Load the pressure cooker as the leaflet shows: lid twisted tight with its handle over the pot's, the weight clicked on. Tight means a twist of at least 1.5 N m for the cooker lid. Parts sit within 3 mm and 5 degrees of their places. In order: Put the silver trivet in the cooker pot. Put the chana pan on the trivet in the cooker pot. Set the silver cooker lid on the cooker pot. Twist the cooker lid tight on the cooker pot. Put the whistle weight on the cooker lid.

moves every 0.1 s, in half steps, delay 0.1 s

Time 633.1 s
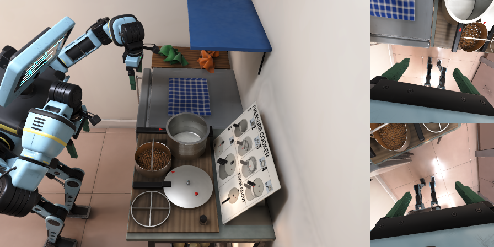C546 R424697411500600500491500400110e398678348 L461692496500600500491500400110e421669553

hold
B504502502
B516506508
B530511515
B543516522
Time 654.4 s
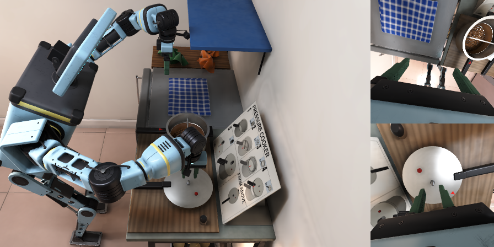C546 R520745413500600501400500496034e455695371 L492692523500600500503500400110e444669575

R500502500
hold
hold
R501518502
R501534502
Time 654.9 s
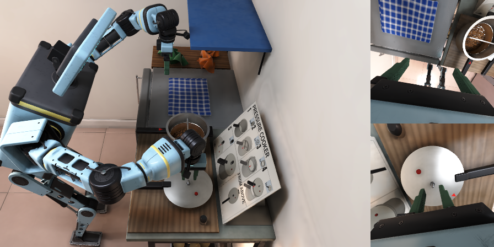C546 R520747413500600500400500496034e455696371 L492692523500600500503500400110e444669575

R500540500
R500536500
R500524500
hold
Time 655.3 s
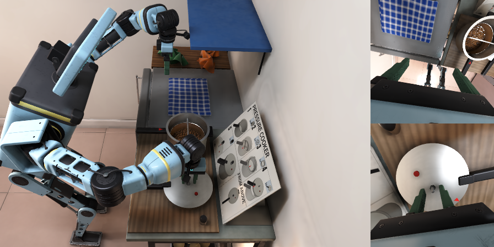C546 R520754413500600500400500496034e455699370 L492692523500600500503500400110e445669575

hold
hold
R500498500500500500466
hold
hold
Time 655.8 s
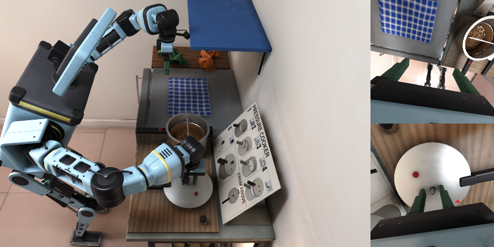C546 R520755413500600500400500496020e455700370 L492692523500600500503500400110e444669575

hold
hold
hold
R501490502
R500472500
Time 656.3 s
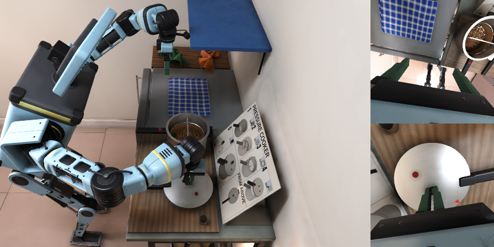C546 R520755413500600500400500496008e455700370 L492692523500600500503500400110e444670575

R499440503 L497506495497500499460
R498410504 L495514487490500499460
R499392505e498448517 L492530474481500499460
R498386501e498444520 L487546461474500499460
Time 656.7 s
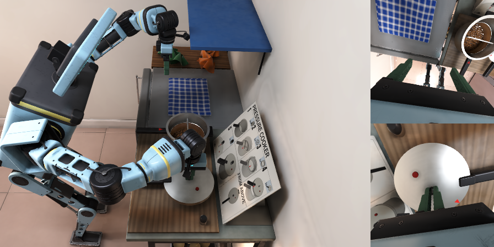C546 R520741413501600500400501496008e455692372 L491694521501600495503495400081e445672578

R499390510e500448528 L482556453468500500460
R499398531500496500500 L479558448465500499460
R497424555498486501500 L478560446462500499460
R496454576498474501500 L481560447462500499469
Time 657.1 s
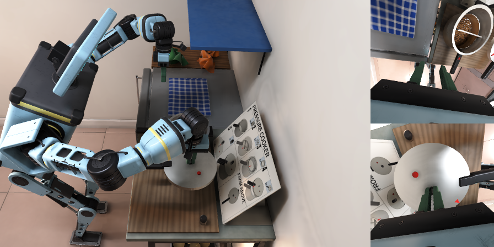C546 R520721416500600500400500495008e455684377 L488705512501597475503475403031e445680584

R496482588500466500500 L481560447462500499500e493556536
R496500588500462500500 L480560445462500499500e491556533
R496506585501462502500 L481558444462500499500
R496510585499464503500 L482562446462500499500
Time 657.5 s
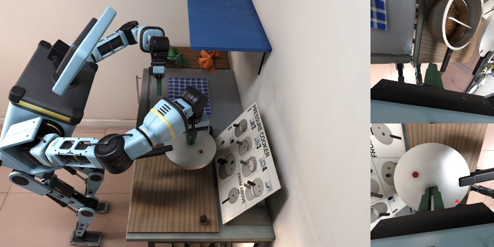C546 R519716436501600500405500468008e460681392 L483720499502585447503447416000e444696592

R498502589500464500500 L483556447461500497500
R497508590500462500500 L483556450462500499500
R496508585500464500500 L483552450462500499500
R495510579498466501500 L481550451465500499500
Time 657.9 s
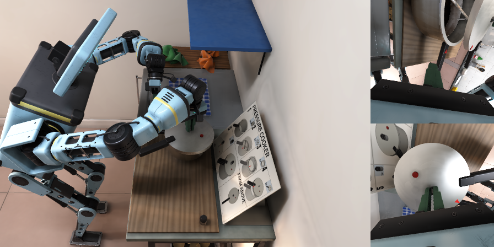C546 R518717453500600500416500445008e463682403 L480731488503569428502428431000e443707595

R495508568498470501500 L483544459471500498500e492552502
R497502546500480500500 L489532474480500498500e494536501
R496498525500488500500 L494520485487500498500e496524500
R498500508
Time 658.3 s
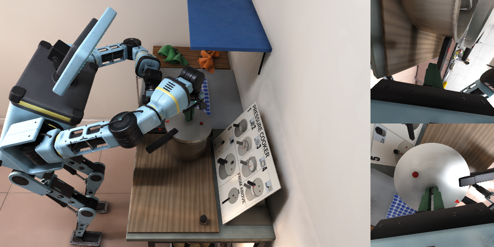C546 R518719468500600500430500428008e464682416 L477740480503552415502415448000e441718596

hold
L500500500
hold
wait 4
R497508499
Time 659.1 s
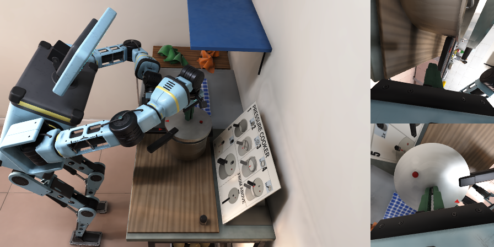C546 R518719469500600500432500427008e464683417 L476741479503550413501413450000e441720596

R496518498
R499524498
R500524500499498503500
R500524500
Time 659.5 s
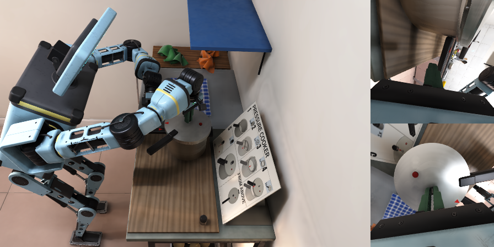C546 R517724469500600500432500427008e465685415 L476741479503550414501413450000e441720596

R499520498
R497512499
hold
hold
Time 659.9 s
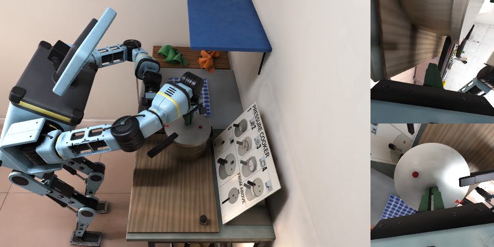C546 R518727469500600500432500426008e465687415 L476741479503550414501413450000e441720596

R500502500
R502502499500500500520
hold
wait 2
R500498500
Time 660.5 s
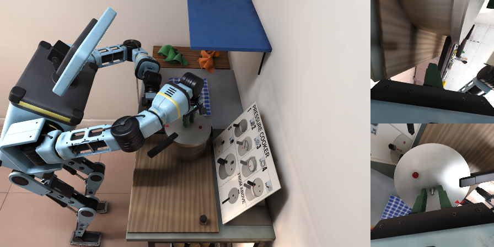C546 R518727469500600500432500426028e465687415 L476741479503550414501413450000e441720596

R500484500
R498466497
R486448480
R473444462
